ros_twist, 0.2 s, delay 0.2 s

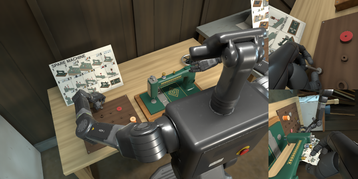R 400 -212 281, 66 32 -68, -27 95 18, 10, tips 15 29 124, 15 64 125, 6 43 75, -10 40 66, -22 39 59. L 578 319 30, 0 0 -100, -64 77 0, 9, tips 18 -29 106, 18 -64 108, 7 -43 74, -10 -40 66, -21 -39 59. Base. Camera -245 318 1036, 64 -18 -75, -36 -93 -8

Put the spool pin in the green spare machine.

right_twist: {linear: {x: 0.000, y: 0.000, z: 0.000}, angular: {x: 0.00, y: 0.00, z: 0.00}}
right_gripper: {position: 0.010}
right_thumb: {thumb_x: 0.000, thumb_y: 0.000, thumb_z: 0.000}
right_index: {index_x: 0.000, index_y: 0.000, index_z: 0.000}
right_middle: {middle_x: 0.000, middle_y: 0.000, middle_z: 0.000}
right_ring: {ring_x: 0.000, ring_y: 0.000, ring_z: 0.000}
right_little: {little_x: 0.000, little_y: 0.000, little_z: 0.000}
left_twist: {linear: {x: 0.000, y: 0.000, z: 0.000}, angular: {x: 0.00, y: 0.00, z: 0.00}}
left_gripper: {position: 0.001}
left_thumb: {thumb_x: 0.000, thumb_y: 0.000, thumb_z: 0.000}
left_index: {index_x: 0.001, index_y: 0.014, index_z: 0.001}
left_middle: {middle_x: 0.000, middle_y: 0.000, middle_z: 0.000}
left_ring: {ring_x: 0.000, ring_y: 0.000, ring_z: 0.000}
left_little: {little_x: 0.000, little_y: 0.000, little_z: 0.000}
cmd_vel: {linear: {x: 0.000, y: 0.000}, angular: {z: 0.00}}
